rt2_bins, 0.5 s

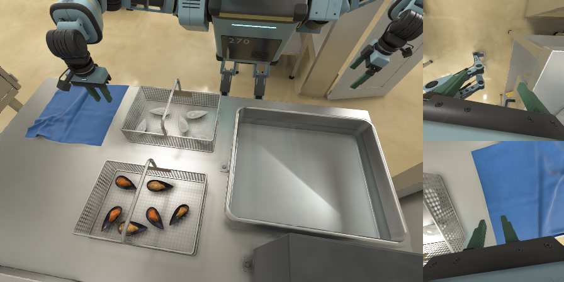R 540 -502 979, 0 -1 -100, 3 -100 1, 33. L 265 419 955, -4 -21 -98, 98 -19 0, 110. Camera 987 -37 1514, -52 -9 -85, -15 99 -1

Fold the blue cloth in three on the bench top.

0 129 131 127 129 128 130 179 128 128 128 128 128 128 0
